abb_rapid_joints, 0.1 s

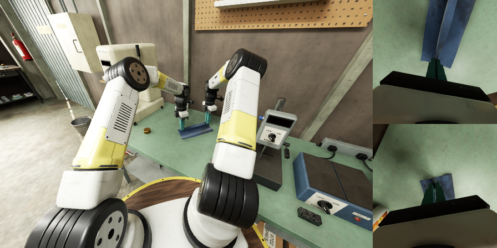R joints 29 44 17 80 -25 57 -103, 660 -365 51, 0 0 -100, -99 -16 0, 8. L joints -21 55 18 74 -26 60 -34, 631 -167 50, 0 0 -100, -99 -17 1, 2. Camera -49 -24 569, 79 -20 -57, -25 -97 0
T_ROB_R: MoveAbsJ [29.2,44.0,17.1,80.2,-24.7,56.7,-102.8], vmax, fine, tool0;
T_ROB_R: g_MoveTo 7.7;
T_ROB_L: MoveAbsJ [-20.6,55.2,18.2,74.0,-26.2,60.1,-33.8], vmax, fine, tool0;
T_ROB_L: g_MoveTo 2.3;

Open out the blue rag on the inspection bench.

T_ROB_R: MoveAbsJ [28.2,47.2,16.6,77.8,-25.4,55.7,-102.2], vmax, fine, tool0;
T_ROB_R: g_MoveTo 7.6;
T_ROB_L: MoveAbsJ [-20.1,58.1,17.7,71.1,-26.8,59.4,-35.0], vmax, fine, tool0;
T_ROB_L: g_MoveTo 0.9;
